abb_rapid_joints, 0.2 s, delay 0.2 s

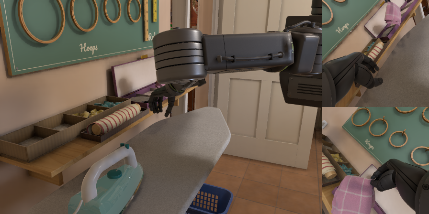R joints 60 56 -60 101 49 -27 27, 637 -185 1160, 52 28 -81, 71 38 59, 0, tips 13 36 103, 17 48 106, 4 46 105, -11 41 103, -23 43 92. L joints 94 56 -111 130 32 -54 77, 478 138 1062, 17 -7 -98, -92 34 -18, 22, tips 12 -22 104, 18 -56 105, 3 -57 105, -11 -57 102, -23 -59 92. Torso joints 836. Base. Camera 32 922 1366, 48 -82 -30, -87 -50 0
T_ROB_R: MoveAbsJ [60.1,56.2,-60.2,101.3,49.2,-26.7,26.9], vmax, fine, tool0;
T_ROB_R: g_MoveTo 0.0;
T_ROB_R: Set_thumb [12.9,36.4,102.7];
T_ROB_R: Set_index [17.0,48.2,105.8];
T_ROB_R: Set_middle [3.7,46.3,104.7];
T_ROB_R: Set_ring [-10.6,40.8,102.5];
T_ROB_R: Set_little [-23.2,42.8,91.9];
T_ROB_L: MoveAbsJ [93.7,56.4,-111.1,130.2,31.9,-54.2,76.7], vmax, fine, tool0;
T_ROB_L: g_MoveTo 21.7;
T_ROB_L: Set_thumb [12.5,-22.1,104.3];
T_ROB_L: Set_index [17.6,-56.2,105.1];
T_ROB_L: Set_middle [3.5,-56.7,105.1];
T_ROB_L: Set_ring [-10.7,-56.8,102.4];
T_ROB_L: Set_little [-23.1,-58.6,91.9];
Set_torso [836.2];
Set_base [0.0,0.0,0.0];

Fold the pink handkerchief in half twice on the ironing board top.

T_ROB_R: MoveAbsJ [60.0,56.1,-59.9,101.9,48.4,-27.2,27.6], vmax, fine, tool0;
T_ROB_R: Set_thumb [14.9,51.2,95.7];
T_ROB_R: Set_index [17.1,35.6,100.4];
T_ROB_R: Set_middle [3.8,42.1,102.7];
T_ROB_R: Set_ring [-10.6,41.2,102.5];
T_ROB_R: Set_little [-23.2,43.2,91.9];
T_ROB_L: MoveAbsJ [93.7,57.1,-111.2,130.6,31.8,-53.9,76.5], vmax, fine, tool0;
T_ROB_L: g_MoveTo 22.0;
T_ROB_L: Set_thumb [12.6,-21.9,104.3];
T_ROB_L: Set_index [17.6,-56.4,105.1];
T_ROB_L: Set_middle [3.5,-56.8,105.1];
T_ROB_L: Set_ring [-10.7,-56.8,102.3];
T_ROB_L: Set_little [-23.2,-58.4,91.9];
Set_base [31.4,-74.0,-0.1];
